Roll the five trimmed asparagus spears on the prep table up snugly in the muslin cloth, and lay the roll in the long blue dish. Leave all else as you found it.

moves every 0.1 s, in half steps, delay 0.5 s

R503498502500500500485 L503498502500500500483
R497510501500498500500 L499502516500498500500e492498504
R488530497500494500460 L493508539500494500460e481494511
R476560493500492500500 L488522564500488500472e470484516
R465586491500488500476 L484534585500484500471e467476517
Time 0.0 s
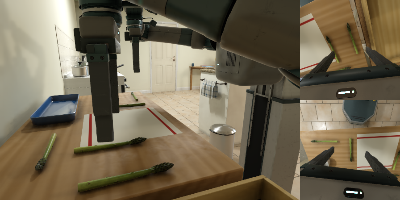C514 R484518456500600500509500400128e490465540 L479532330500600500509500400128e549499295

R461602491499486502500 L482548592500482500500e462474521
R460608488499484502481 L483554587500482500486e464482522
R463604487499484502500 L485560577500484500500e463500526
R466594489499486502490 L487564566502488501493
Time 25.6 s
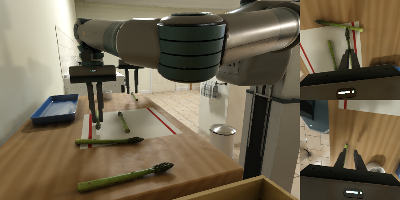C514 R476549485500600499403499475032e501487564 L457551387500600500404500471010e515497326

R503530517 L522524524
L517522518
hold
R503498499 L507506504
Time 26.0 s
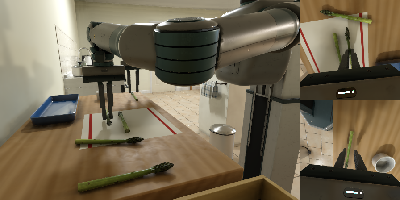C514 R476552499500600499403499476032e510488576 L463552395500600500404500471010e514499328

hold
hold
hold
hold
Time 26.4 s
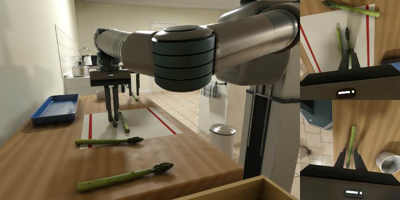C514 R476557502500600499403500476032e513490579 L466556399500600500404500471010e513502330

L501498498
R502498497 L502498497
hold
R502498497 L502498497
L501498498
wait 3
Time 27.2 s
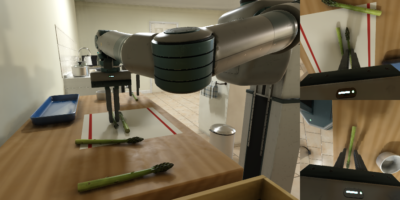C514 R477556502500600499403500476032e513490579 L466557400500600500404500471010e513502330

L501500498
L502502497
L501506496
L502506497
L501506498
L503504499
L503504499
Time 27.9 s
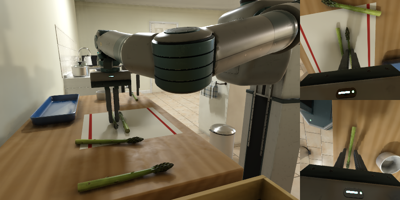C514 R477556502500600500403500476032e513490579 L466557399500600500404500471010e514502330

L503504499
L503504499
L503498499
hold
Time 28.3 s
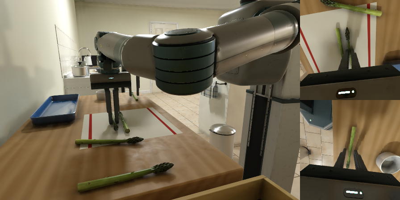C514 R477557501500600500403500476032e513490579 L466558399500600500404500471010e514503329

hold
hold
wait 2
R501504498500500500497 L501498498500500500504
R501510498 L501498498500500500509
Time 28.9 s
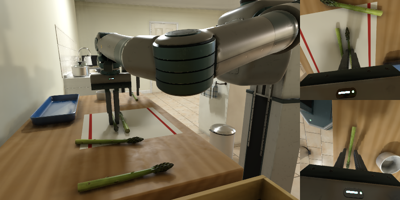C514 R477557502500600500403500476032e513490579 L466559399500600500404500471010e514503329

R501514498
R501512498
L503498499
hold
R503500499500500500503
R503498499500500500497
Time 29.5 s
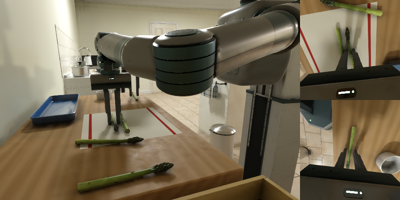C514 R477557501500600500403500476029e513490579 L466559399500600500404500471019e514503329

hold
hold
R501498498
R501498498500500500497
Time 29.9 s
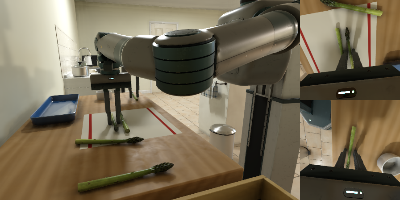C514 R476559501500600499403500476029e513491579 L466559399500600500404500471019e514503330

hold
R503498499500500500497
hold
R503498499502500501497
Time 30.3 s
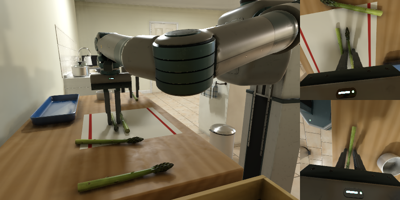C514 R477559501500600499403500476026e513491579 L466559399500600500404500471019e514503329

hold
R501498498500500500497
hold
R501498498500500500497
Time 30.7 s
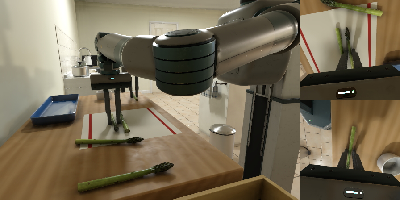C514 R476559501500600499403500476020e513491578 L466559399500600500404500471019e514503329

R503498499
R503498499500500500497
hold
hold
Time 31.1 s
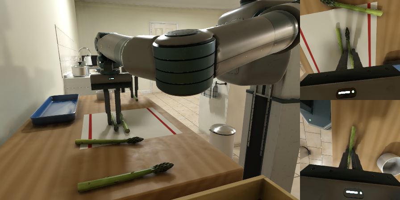C514 R476559501500600500403500476014e513491578 L466559399500600500404500471019e514503329

hold
R504488498 L501474498
R503476495 L503452495499498502506
R503458481 L506446484499486502500e498458489
R502450461 L512456472499472502500e507454476
R499454437 L516470451500462500500e519462460
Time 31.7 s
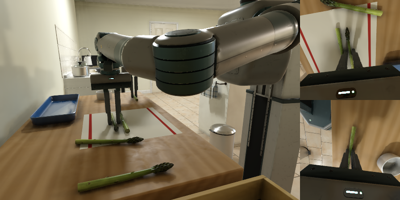C514 R476559501500600500403500476011e513491578 L466559399500600500404500471019e514503329

R497464418 L521478432500456500500
R493478409 L524484420501454498500
R492486408500498500500 L527486417501454498505
R493494409 L526490418500454500500
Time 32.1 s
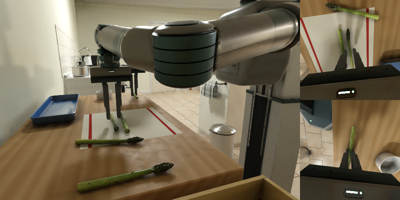C514 R477555500500600499403500476011e512490578 L467552398500600500406500467025e514500329

R495496410499498502500 L523492422500454500500
R493498409 L522496423500454500500
R493498406499498502500 L522498421500454500500
R493500406e460500413 L522498421500454500500
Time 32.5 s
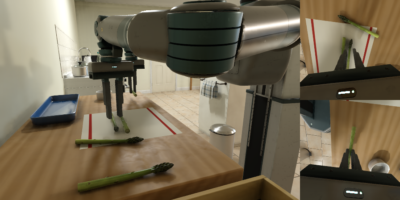C514 R476550487500600500403500476011e504487569 L470549387500600500417500444025e519495320

R493500406e462496410 L523498419500454500500
R493502406500498500500 L523498419498454499500
R493502406 L526500418498454499500
R491498402499498502500 L524498420500454500500
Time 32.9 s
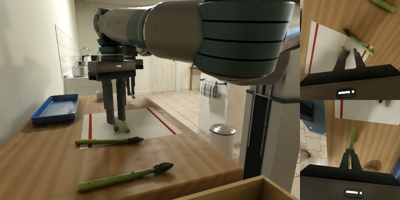C514 R474549471500600500403500475011e496488555 L474548373500600500435500424030e527494311

R489496401 L526500421500454500500e555490460
R492494401499498502500 L525500423500454500500
R492496403 L524502425500454500504
R493496406499498502500 L522502428500454500500
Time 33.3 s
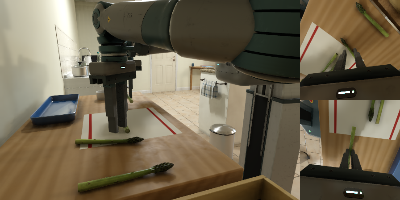C514 R473550455500600500403500474010e489488540 L477548359500600500458500409030e537494302

R493498406499498502500 L519502431500454500500
R496496408 L519504436498454499500
R498496410499498502500 L519506438498454499500
R497496411 L518510447499462502500
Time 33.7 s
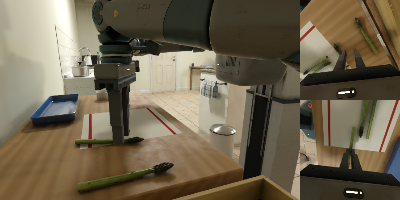C514 R471549438500600500404500473010e485487524 L481548346500600500484500401030e547493295

R497500414499498502500 L516518455499470502503
R498506420 L514530468
R500514428 L510540478500492500497
R502520443 L508532488
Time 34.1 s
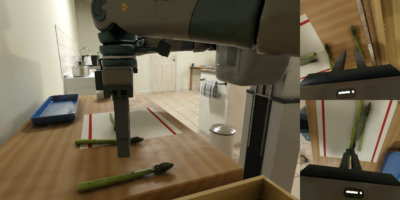C514 R470549422500600500404500472010e484487508 L484550334500600500511500401034e556492290

R502520458
R503512478
hold
R501500498
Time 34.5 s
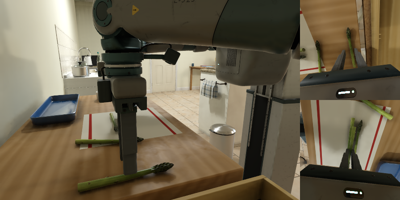C514 R470550407500600500404500471010e484486493 L487553326500600500527500404036e562493288

hold
hold
hold
hold
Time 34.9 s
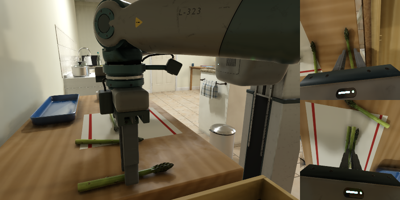C514 R470553400500600500404500471010e486488484 L487557325500600500528500404032e564494287

R502498504 L501496503
R503498507 L501496506
hold
L501496506
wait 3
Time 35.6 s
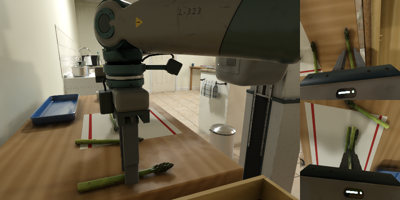C514 R470553400499600500404499471010e486488484 L487557325500600500528500404032e564494287

R503502502 L502502501500500500497
R503504502 L500506500
R502506504 L500510500500500500497
R502506504 L500508500
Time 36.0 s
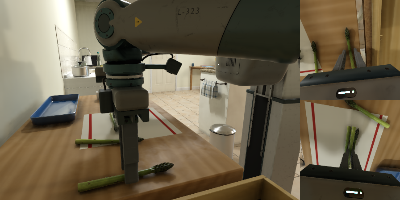C514 R470553400499600500404499471010e486488484 L487557326500600500528500404032e563494287

L502506501
hold
hold
hold
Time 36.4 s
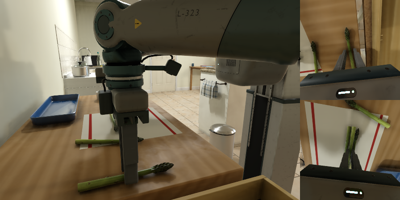C514 R470554400499600500404499471010e486489484 L487558326500600500528500404026e563494287

L502496501498500499503
R503498502500500500504 L501496503498500499497
L501496503500500500497
L501498503500500500497
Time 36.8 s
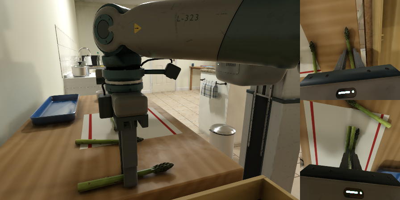C514 R470555400499600500404499471010e486489485 L487559325500600500528500404026e563495287

hold
hold
R501498503500500500504 L503498502499500502497
hold
L503496502500500500497
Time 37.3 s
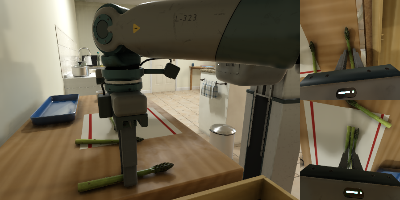C514 R470555401499600500404499471014e486489485 L487559325500600500528500404026e563495287

L502496501
L502496501500500500497
hold
L501498503500500500497
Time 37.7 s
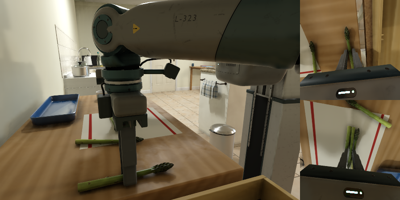C514 R470555400500600500404500471018e486489485 L487559325500600500528500404019e563495287

hold
hold
hold
hold
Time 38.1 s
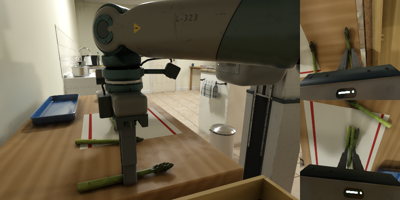C514 R470555401500600500404500471018e486489485 L487559325500600500528500404013e563495287

L503498502500500500497
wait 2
L502498501
R503494502500500500504 L502496501
R502478504 L502486504
R499460509 L503476507499502502500
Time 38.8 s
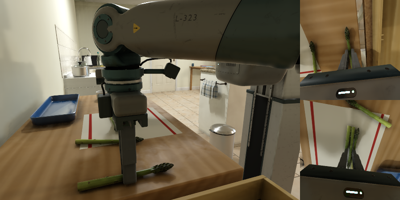C514 R470555401500600500404500471018e486489485 L487559326500600500528500404011e563495287

R491454521 L500466514499510502500
R481460535500500500506 L499462523500520500500
R469474554 L495464540500528500500
R456484569500500500505 L493468553500534500500e463492516
R449488584 L492476559500536500500e459492518
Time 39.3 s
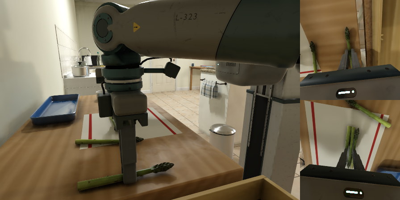C514 R470553401500600500404500471022e486489485 L487558326500600500528500404011e563495287

R446490589500500500504 L491482561500536500500
R446492589 L492488559500536500500
R445494583500500500504 L491490557500538500500
R445498579 L491492554500538500500
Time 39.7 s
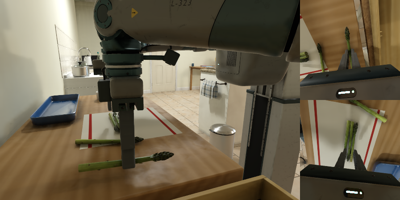C514 R466547407500600500404500471034e485485489 L486552330500600500517500401011e561493288

R445500576500500500504 L492494552500538500500
R445500576 L493494553500536500500
R442500577500500500503 L493496553500536500500
R443502570 L493496553500536500500
